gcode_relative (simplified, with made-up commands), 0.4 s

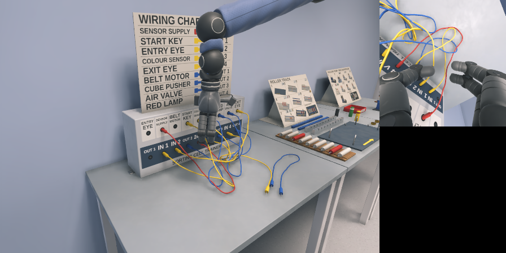R 689 -275 170, 4 1 -100, -49 87 -1, 32, tips 0 -28 159, 15 27 160, -15 26 160. Base. Camera 294 329 493, 58 -74 -36, -79 -61 -1

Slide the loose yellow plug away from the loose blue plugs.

G91 G1 X-86.1 Y-27.9 Z-44.3 A-0.7 B0.7 C25.5 S31.5
